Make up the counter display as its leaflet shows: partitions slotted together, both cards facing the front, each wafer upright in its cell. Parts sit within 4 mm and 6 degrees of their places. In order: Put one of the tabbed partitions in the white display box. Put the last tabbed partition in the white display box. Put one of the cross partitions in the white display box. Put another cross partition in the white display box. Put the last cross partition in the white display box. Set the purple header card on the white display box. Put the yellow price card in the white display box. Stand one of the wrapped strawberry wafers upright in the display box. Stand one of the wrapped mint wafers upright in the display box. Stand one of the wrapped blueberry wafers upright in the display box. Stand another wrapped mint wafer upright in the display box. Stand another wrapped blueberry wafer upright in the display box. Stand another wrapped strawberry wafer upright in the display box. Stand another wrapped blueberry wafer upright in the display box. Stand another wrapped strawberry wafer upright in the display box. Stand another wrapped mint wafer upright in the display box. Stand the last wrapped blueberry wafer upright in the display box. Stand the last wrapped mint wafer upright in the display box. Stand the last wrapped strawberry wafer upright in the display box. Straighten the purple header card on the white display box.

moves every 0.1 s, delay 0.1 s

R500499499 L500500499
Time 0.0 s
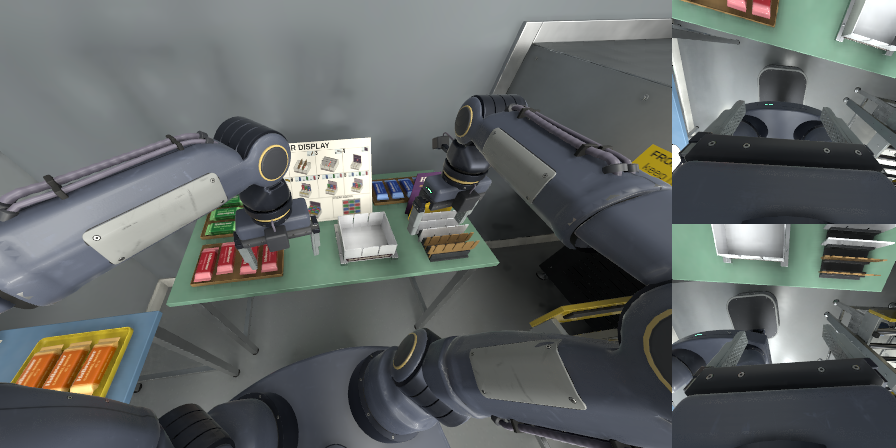C549 R556596332500600500596500527110e558534254 L475596311500600500596500527110e427534249

B505500494
B515498480
L499500501 B525497468
B527497465
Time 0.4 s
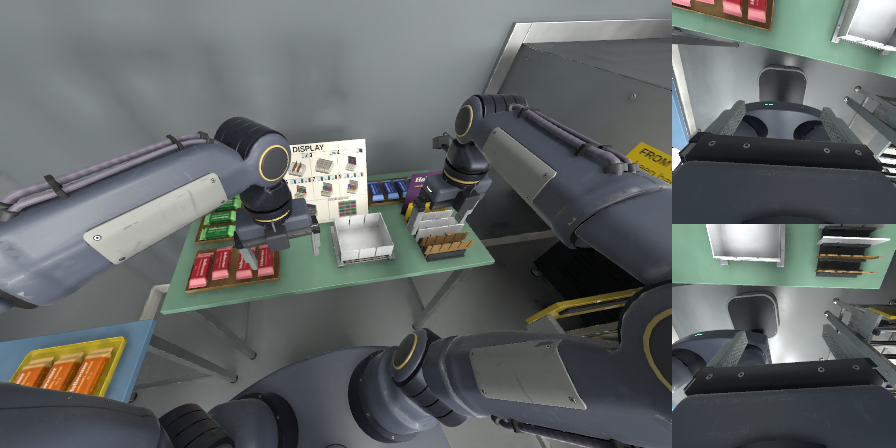C548 R556596333500600500596500527110e558534255 L475596311500600500596500527110e427534248

B520498475
B508499490
B501500498
B501500498
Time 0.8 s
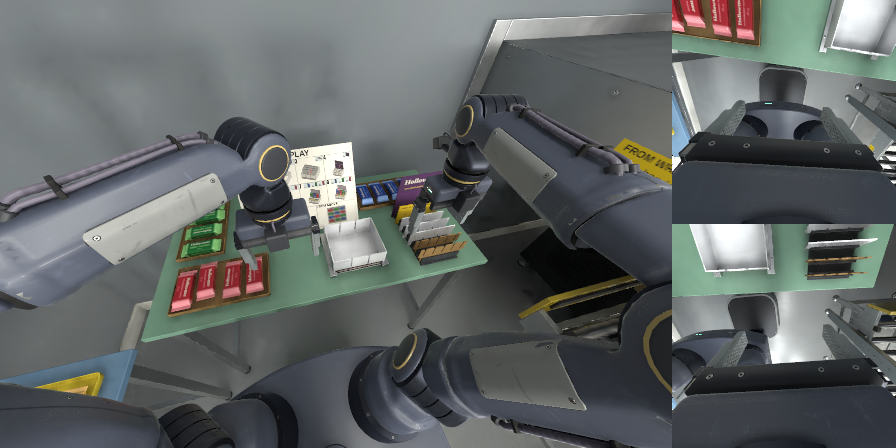C549 R556596332500600500596500527110e558534253 L475597310500600500596500527110e427534249

R499500500 B502500497
B503499496
B505499495
B506500493
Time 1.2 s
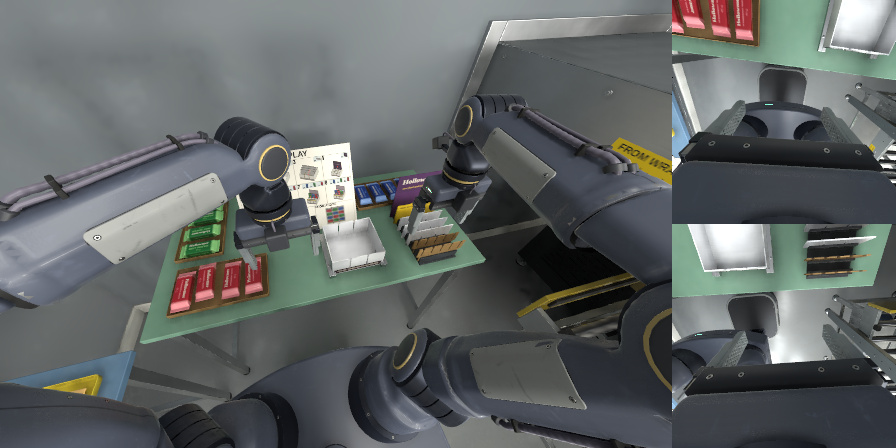C549 R556596332500600500596500527110e558534254 L475597311500600500596500527110e427534249

B506500492
B506499492
B507499491
B508499489
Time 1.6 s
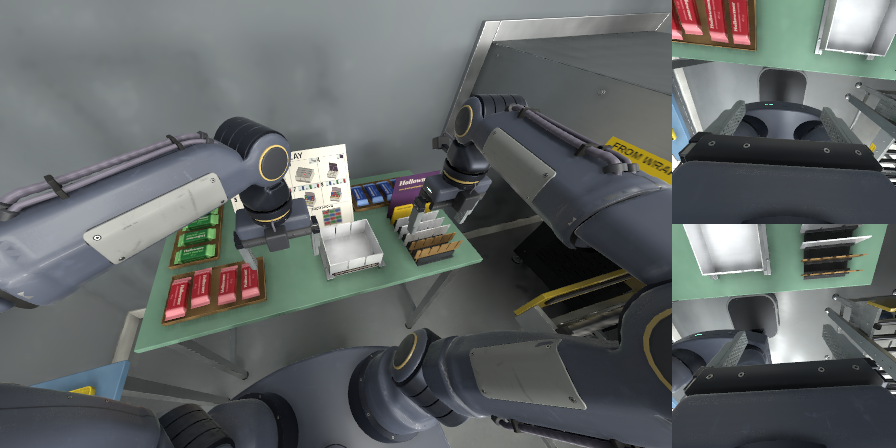C549 R556596332500600500596500527110e558534254 L475596311500600500596500527110e427534249

B509499489
B509499489
B509499488
B510499487
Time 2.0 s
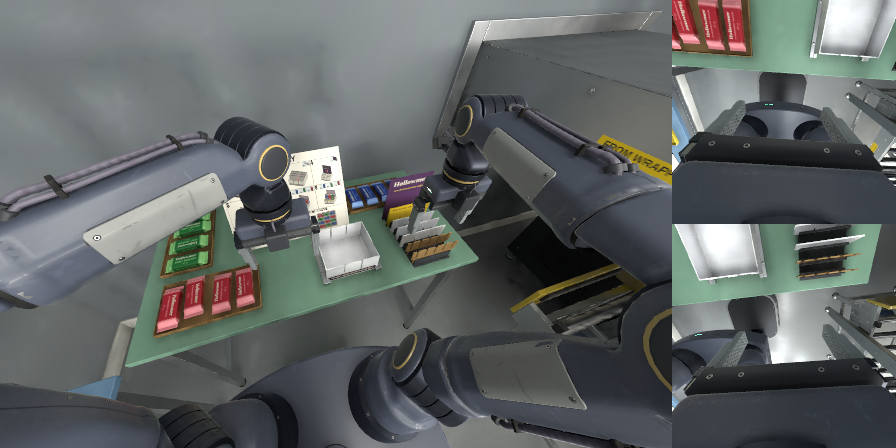C549 R556596332500600500596500527110e558534254 L475597311500600500596500527110e427534249

B511499486
B511499486
B510499487
B510499487
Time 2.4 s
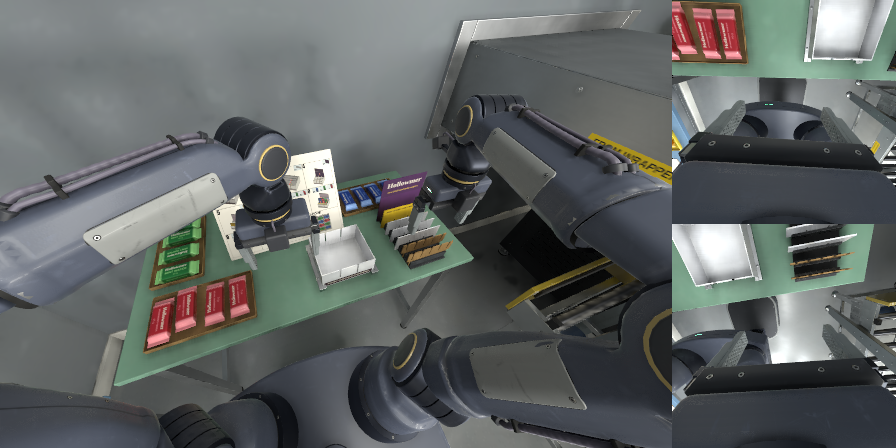C549 R556596332500600500596500527110e558534254 L475597311500600500596500527110e427534248

B511499486
B511499486
B510499487
B510499487
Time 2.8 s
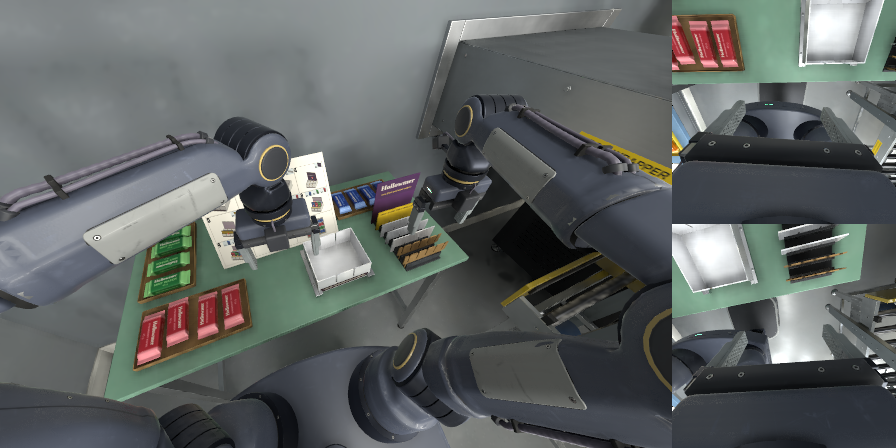C549 R556596332500600500596500527110e558534254 L475597311500600500596500527110e427534248

B509499488
B509499488
B509499489
B508499490
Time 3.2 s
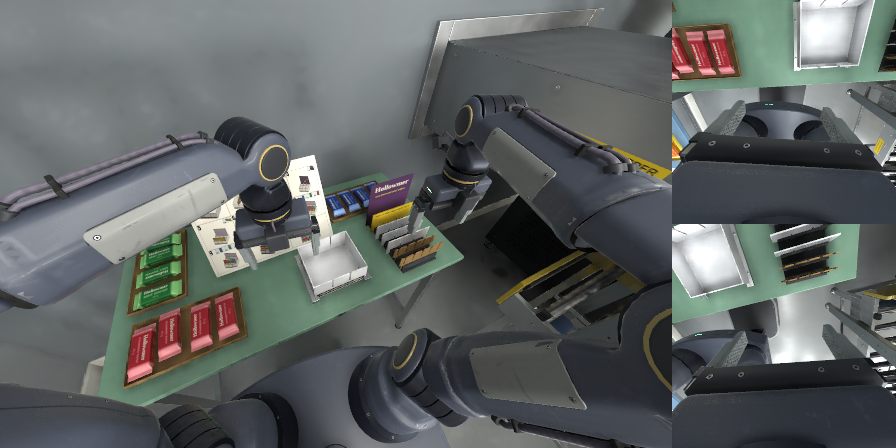C549 R556596332500600500596500527110e558534254 L475596311500600500596500527110e427534249

B507500490
B507500491
B506499492
B505499493
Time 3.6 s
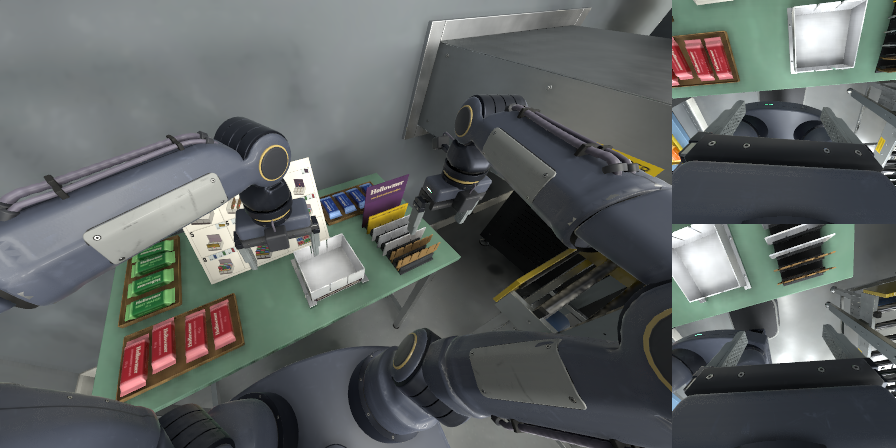C549 R556596332500600500596500527110e558534254 L475596311500600500596500527110e427534249

B505500494
B504500496
B503500497
B502500498
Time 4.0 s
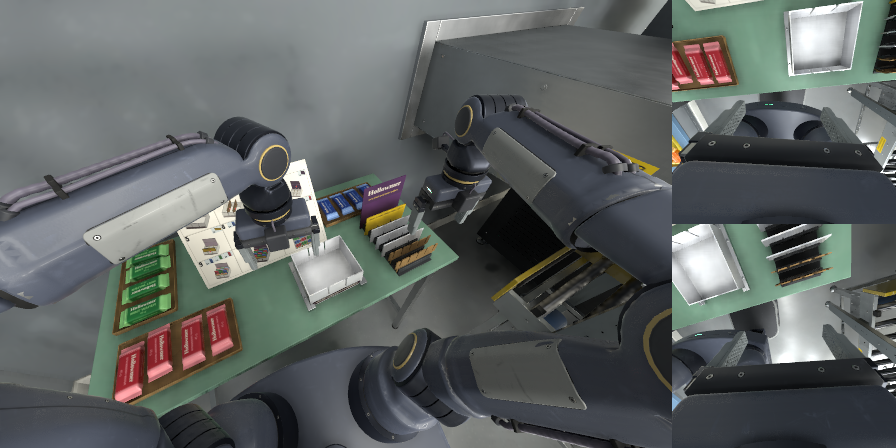C549 R556596332500600500596500527110e558534254 L475597311500600500596500527110e427534249

hold
hold
hold
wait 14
R501507502500492500460 L490492495
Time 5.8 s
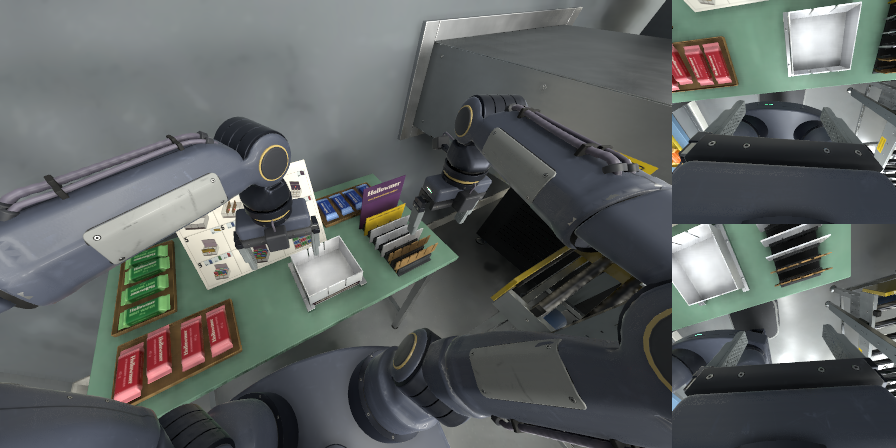C549 R556596332500600500596500527110e558534254 L475596311500600500596500527110e427534249

R503515506500484500460 L478485490
R505523509500476500460 L470479487
R507528511501469500460 L467477486
R507532513500466500460 L472480488
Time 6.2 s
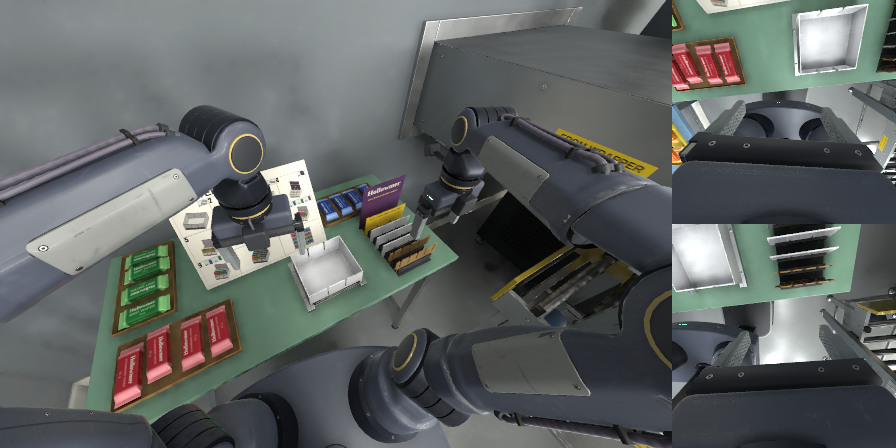C549 R557603335500600500588500548093e561534258 L467591308500600500596500527110e423535243

R507532513500465500460 L481486491
R508533513501465500460 L490493495
R508532513501465500460
R508533513500464500467
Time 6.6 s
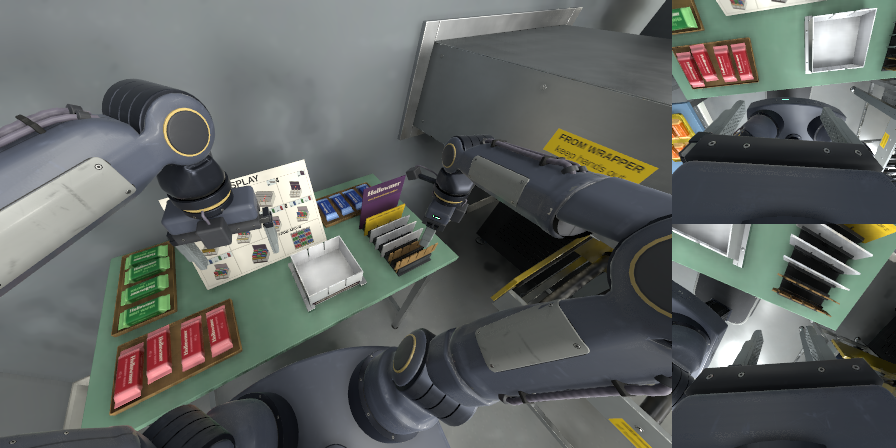C549 R560617341500600500551500586055e567535267 L458585304500600500596500527110e420535236

R507532514501465500500
R507532514501465500500
R507531512501466500500
R507529512501468500500
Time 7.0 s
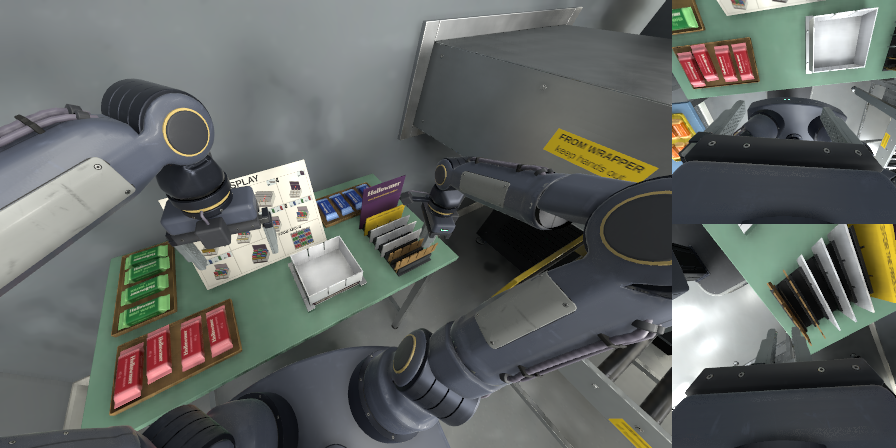C549 R563630347500600500506500600022e572538278 L458585304500600500596500527110e420535236

R506526511500471500500
R504518507500480500500
R503512504501487500500e508507509
R501504501501494499500
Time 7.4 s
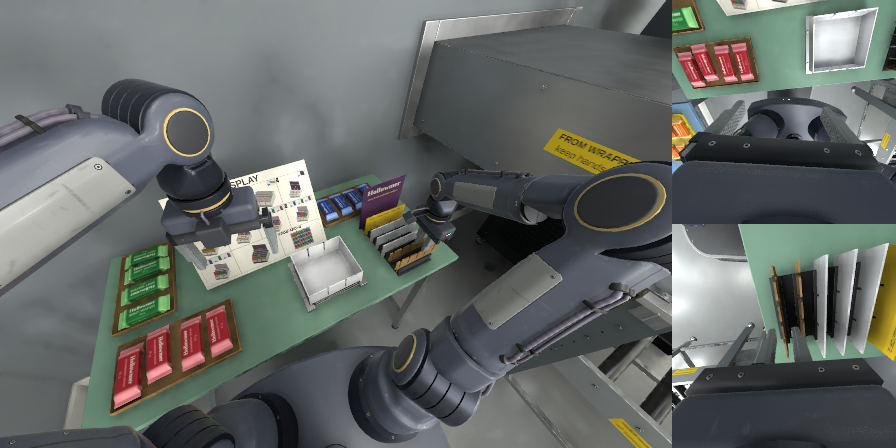C549 R566644352499600499458501591022e577542288 L458585304500600500596500527110e419535236

hold
R499499499
hold
hold
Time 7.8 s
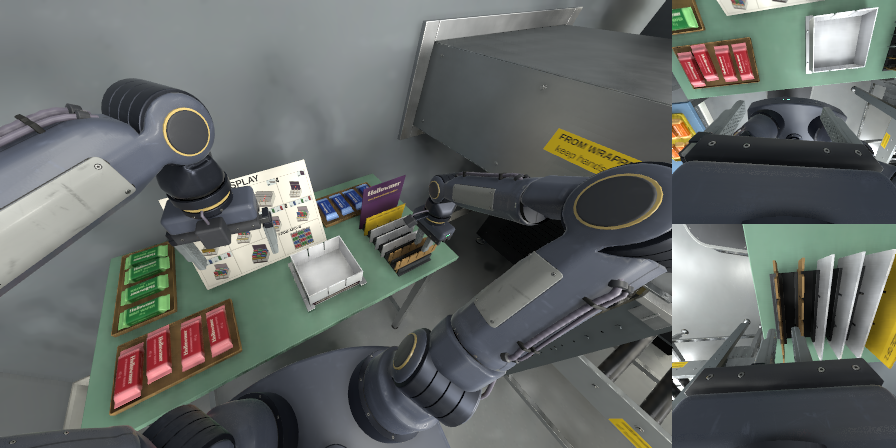C549 R567645353500600500453500588022e578543289 L458585304500600500596500527110e420535236

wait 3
R500498498 L499499498
hold
hold
L500499498
hold
R500500498
R502507497
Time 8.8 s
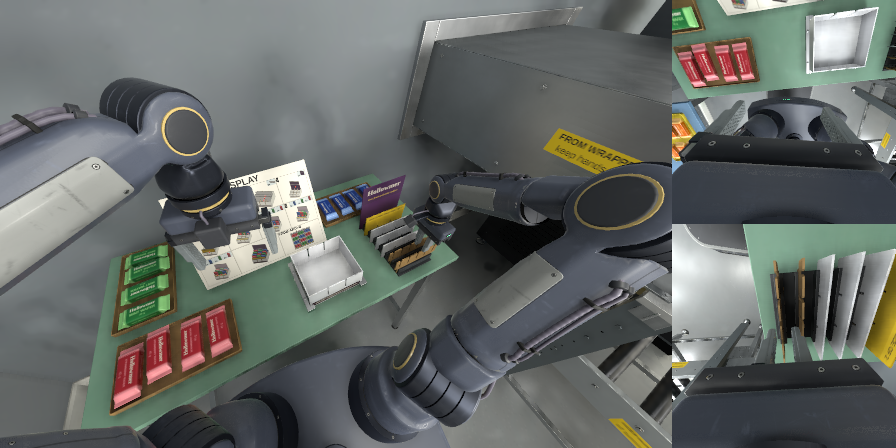C549 R567645353500600500454500589022e578543289 L458584304500600500596500527110e419535236

R504514497501501501500
R503518498
R501519498
R500517499
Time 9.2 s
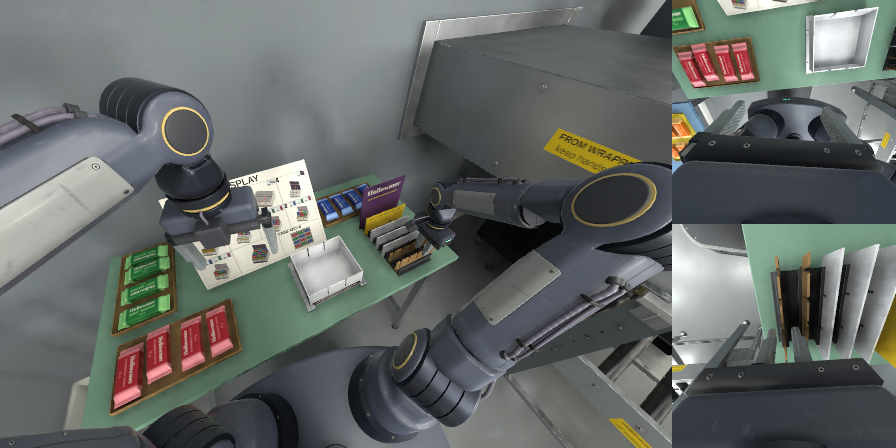C549 R568649352499600500454499589022e579544290 L458584304500600500596500527110e419535236

R500512499500500500478
R500506499
hold
hold
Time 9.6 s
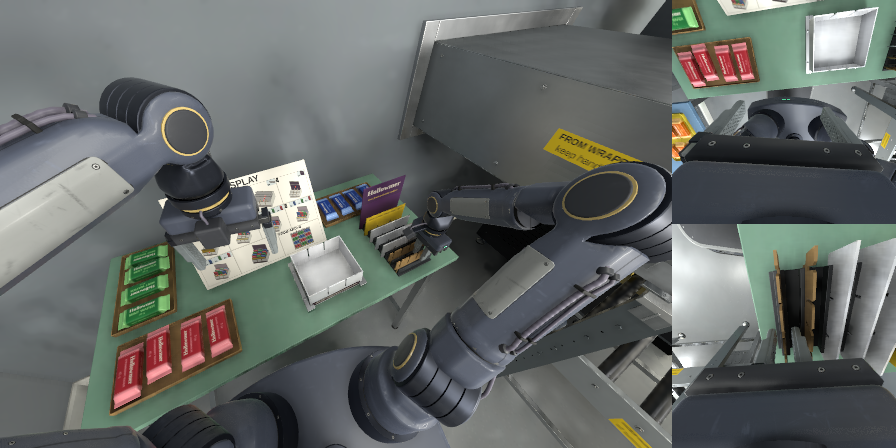C549 R568656352499600500454500589018e581547294 L458584304500600500596500527110e419535236

hold
hold
R500497499
R500487499
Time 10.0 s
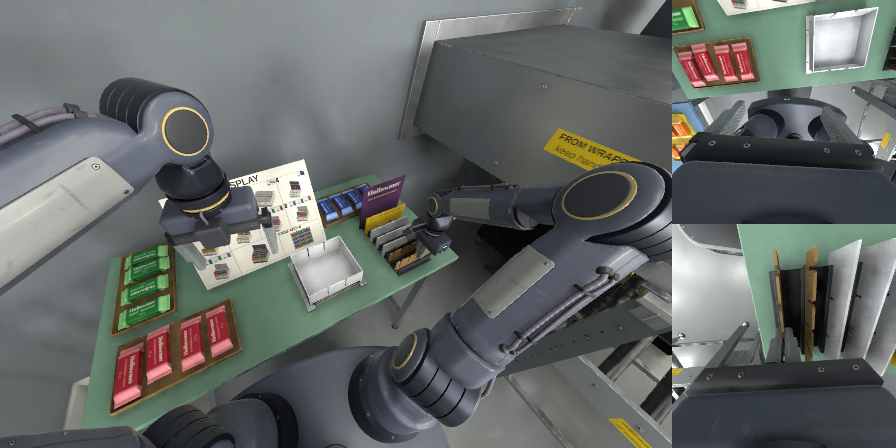C549 R568656352499600500454499589002e581547294 L458584304500600500596500527110e419535236

R499476499
R499468498
R498464498500501500500
R493463498500504500500
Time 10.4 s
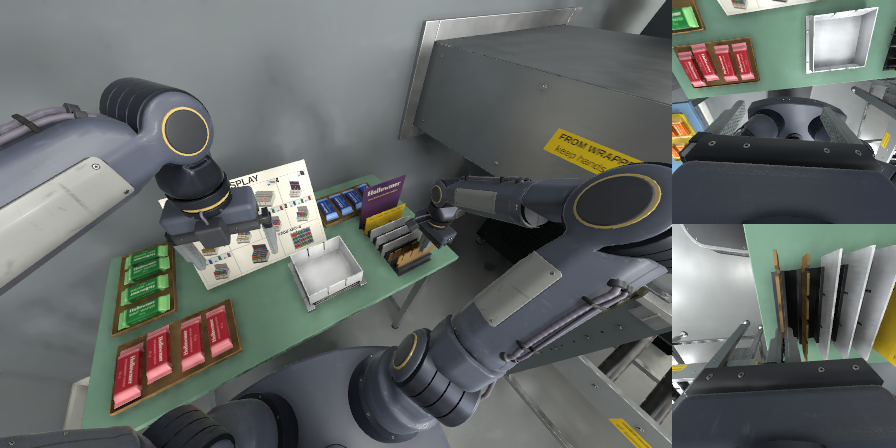C549 R568645352499600500455499589002e578543289 L458584304500600500596500527110e419535236

R485467496500508500500
R471479493500516500500
R459491490499523500500
R453498489499527500500
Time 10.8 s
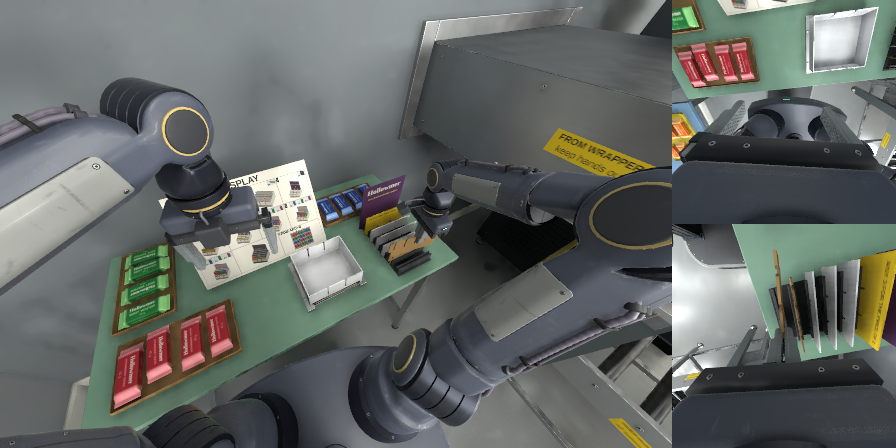C549 R559634350500600501472499596002e574539282 L458584304500600500596500527110e419535236

R449501488500529500500
R449502488500529500500
R450502489500529500500
R450502489500529501500
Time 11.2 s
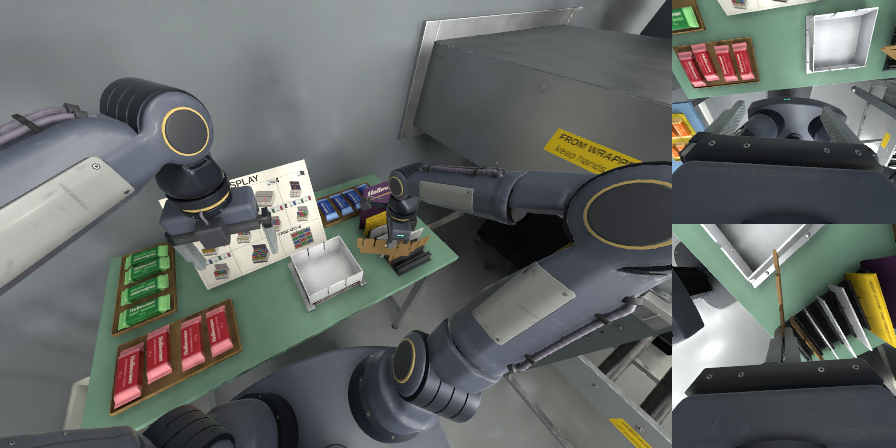C549 R539634346500600500509500600002e573540285 L458584304500600500596500527110e420535236

R449502488500529501500
R449502488500530500500e491506527
R449502489500530500500
R450502489500529501500
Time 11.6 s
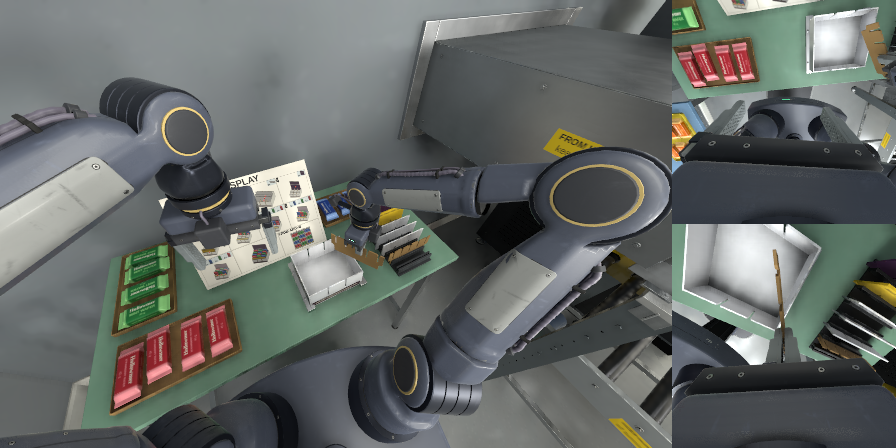C549 R517635342501600500551499586002e569542295 L458584304500600500596500527110e420535236

R451502489500528501500
R457502490500525501500
R465501492501521501500
R475500493501515500500
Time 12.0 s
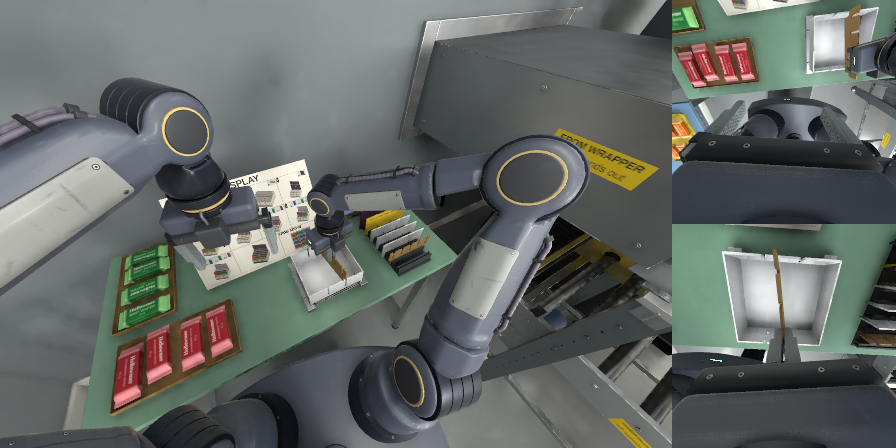C549 R494637337500600500583500555002e559544306 L458584304500600500596500527110e420535236

R485500495500510500500
R493500498
hold
hold
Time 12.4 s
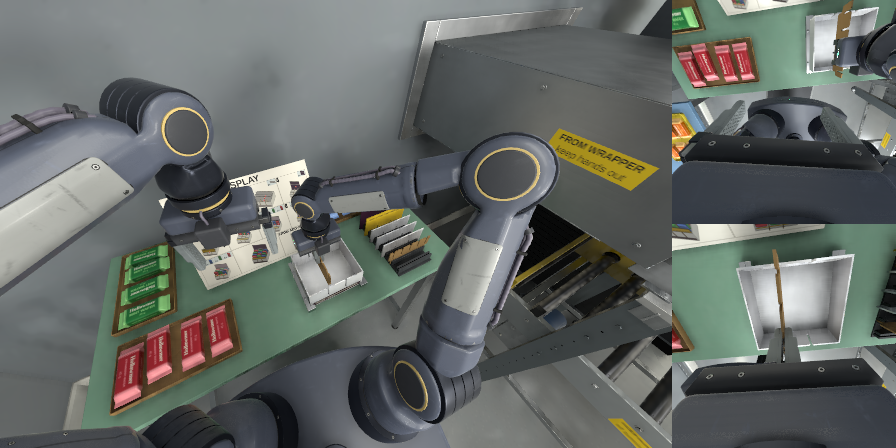C549 R488637336501600500590499544002e553545309 L458584304500600500596500527110e420535236

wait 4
R501500499
hold
hold
hold
R499503499
R497507499500500501500
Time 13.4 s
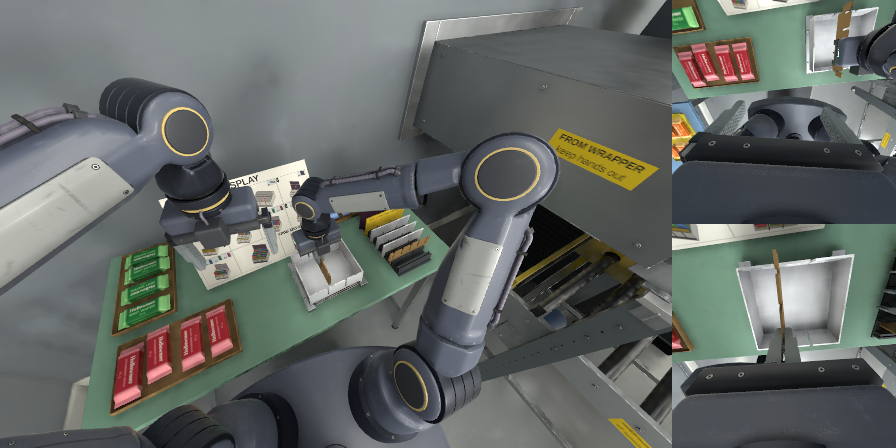C549 R488637336500600500590499544002e554545309 L458584304500600500596500527110e420535236

R497510499
R499510499
R501511499
R500511499
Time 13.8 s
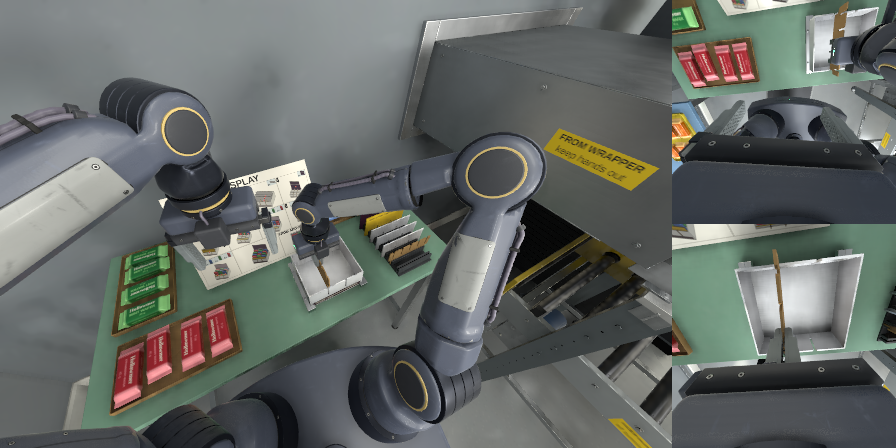C549 R487641336500600500590500544002e552546311 L458584304500600500596500527110e420535236

R500511499
R500511499
R501514499
R501517499
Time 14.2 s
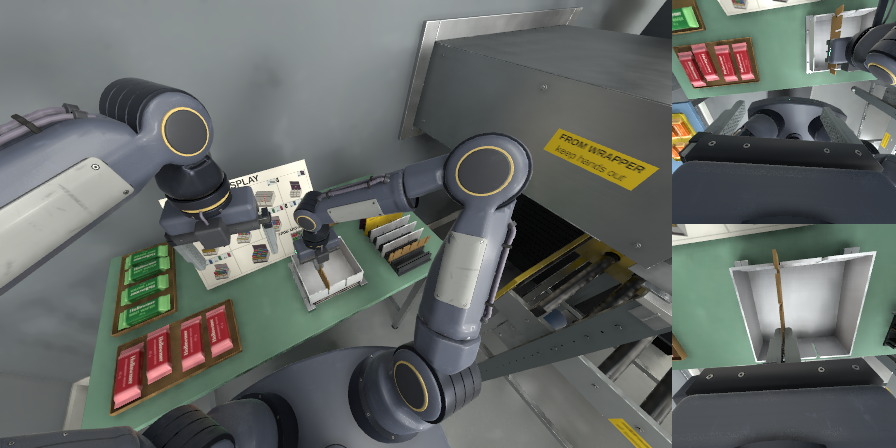C549 R487647336500600500590500544002e551547313 L458584304500600500596500527110e420535236

R501518500
R500517500e495509512
R501514499
R501510499
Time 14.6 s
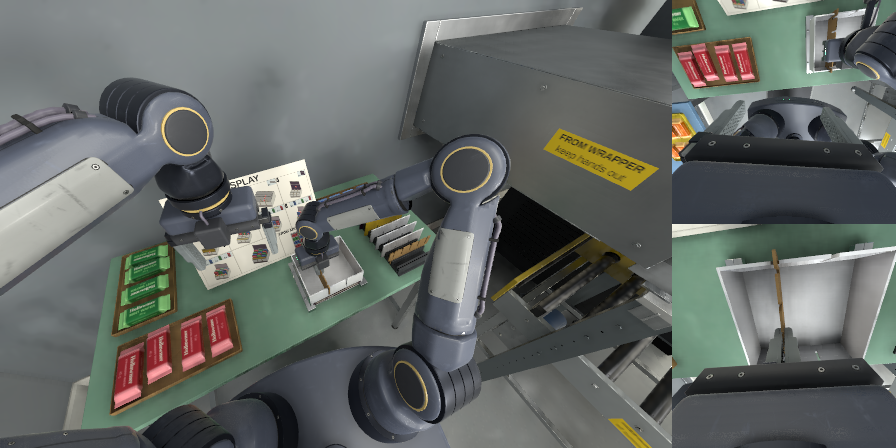C549 R487655336500600500590500544002e548550318 L458584304500600500596500527110e420535236

R501504499
hold
hold
R500500499500500500520
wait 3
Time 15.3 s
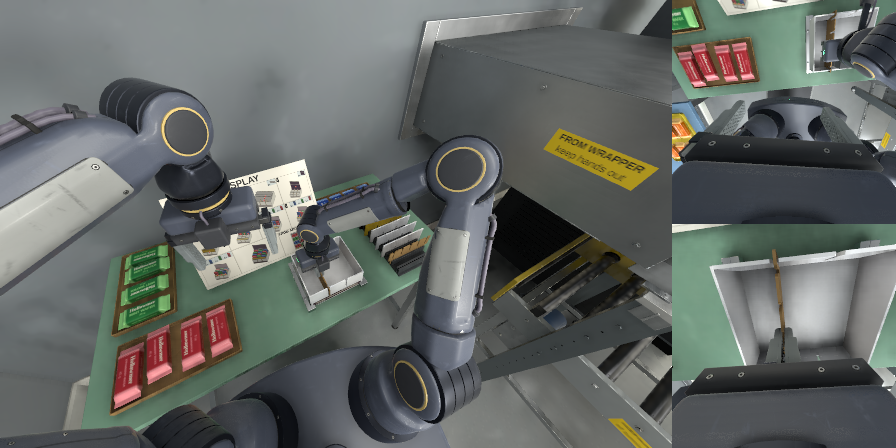C549 R487657336500600500589500545002e548551319 L458584304500600500596500527110e420535236

hold
hold
R501497499
R501490499
